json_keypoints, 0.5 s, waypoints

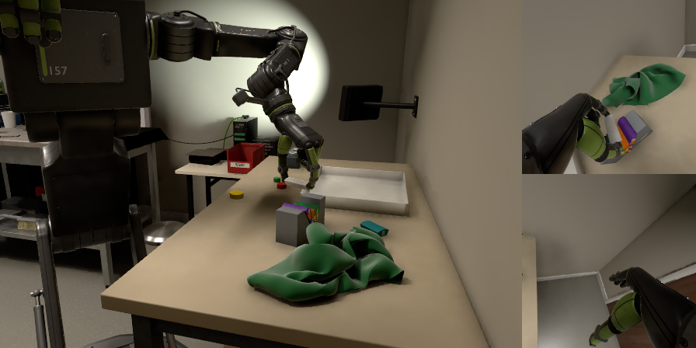R 521 -70 384, 0 0 -100, 100 0 0, 96, tips 15 -12 123, 21 106 124, 4 106 125, -13 107 122, -28 104 102. L 371 367 126, 0 -1 -100, -94 -34 0, 33, tips 15 -13 124, 15 -79 125, 6 -45 63, -10 -43 55, -22 -42 50. Base. Camera 1008 -81 346, -84 47 -26, 49 87 0
{"right": {"points": [521.5, -70.0, 503.9, 463.1, -70.2, 384.1, 579.1, -70.1, 383.7], "thumb": [14.9, -11.9, 123.1], "index": [21.1, 105.6, 124.2], "middle": [3.9, 106.2, 125.3], "ring": [-12.6, 106.7, 121.6], "little": [-28.2, 104.4, 102.2]}, "left": {"points": [370.7, 368.4, 246.0, 346.0, 358.3, 126.0, 396.2, 376.6, 126.0], "thumb": [15.2, -13.3, 124.2], "index": [14.9, -78.7, 125.4], "middle": [6.2, -44.7, 62.9], "ring": [-9.7, -43.5, 55.4], "little": [-21.9, -41.8, 50.4]}, "base": [0.0, 0.0, 0.000]}

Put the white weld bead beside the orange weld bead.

{"right": {"points": [521.6, -69.9, 503.8, 463.2, -70.1, 384.1, 579.2, -70.1, 383.6]}, "left": {"points": [369.5, 380.8, 222.9, 352.7, 371.1, 102.9, 386.7, 389.7, 102.9], "thumb": [16.2, -28.6, 122.3], "index": [16.3, -63.9, 123.5], "middle": [6.2, -44.8, 63.0], "ring": [-9.8, -43.7, 55.3], "little": [-21.6, -41.9, 50.3]}, "base": [0.0, 0.1, 0.000]}
